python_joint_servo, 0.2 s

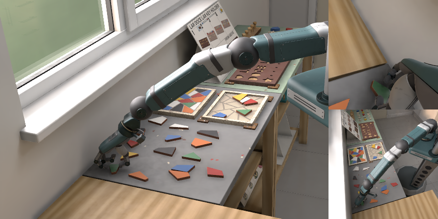R joints -71 86 35 21 -2, 305 737 6, 2 0 -100, 31 95 0, 21, tips 16 22 107, 17 71 108, 6 43 74. Torso joints 661. Base. Camera -1030 974 866, 85 -28 -44, -34 -94 -8
arm.servo_j([-1.232, 1.506, 0.619, 0.369, -0.027])
arm.gripper.move(0.021)
arm.move_thumb(0.016, 0.022, 0.107)
arm.move_index(0.017, 0.071, 0.108)
arm.move_middle(0.006, 0.043, 0.074)
torso.move(0.661)
base.move(0.000, 0.000, 0.000)

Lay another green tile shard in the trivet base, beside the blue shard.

arm.servo_j([-1.232, 1.522, 0.600, 0.371, -0.021])
arm.move_thumb(0.017, 0.022, 0.107)
arm.move_index(0.017, 0.072, 0.108)
